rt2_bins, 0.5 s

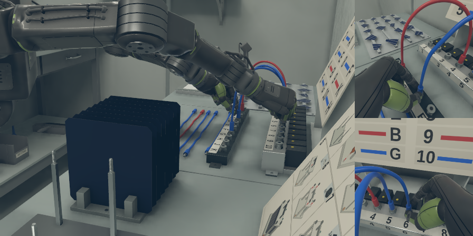R 734 -180 85, 43 44 -79, 80 -59 10, 4, tips 16 34 124, 16 60 125, 7 45 62, -11 43 56, -22 42 51. L 662 -29 59, 43 -40 -81, -72 -69 -4, 2, tips 16 -35 123, 16 -59 126, 7 -45 62, -10 -43 56, -22 -42 51. Base. Camera 212 -1072 391, 24 92 -31, 97 -25 2

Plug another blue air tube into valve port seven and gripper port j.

0 82 101 170 103 148 129 235 127 127 128 127 129 129 127 127 134 128 126 132 128 127 132 100 156 161 187 142 92 235 128 129 128 128 126 128 127 130 136 128 130 132 128 130 134 128 128 128
